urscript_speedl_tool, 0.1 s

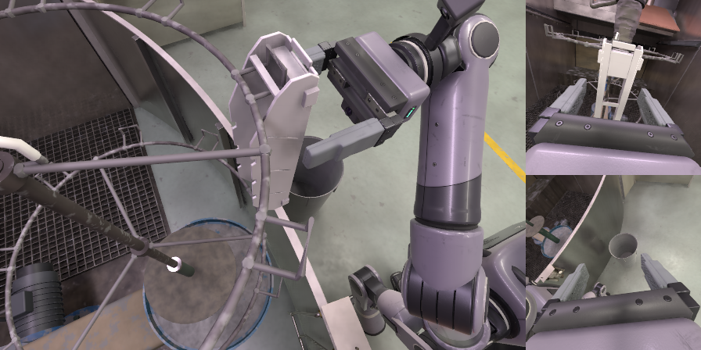R 657 414 421, -71 65 27, 46 13 88, 94. L 25 221 175, -91 -1 -42, -42 0 91, 92. Camera 1680, -2 90 44, 100 2 0

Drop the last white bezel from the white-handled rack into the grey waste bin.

speedl(in_tool([0.000, 0.000, 0.000, 0.00, 0.00, 0.00]), a=5) # right
rq_move(0) # right
speedl(in_tool([0.000, -0.004, 0.083, 0.00, 0.00, 0.00]), a=5) # left
rq_move(5) # left
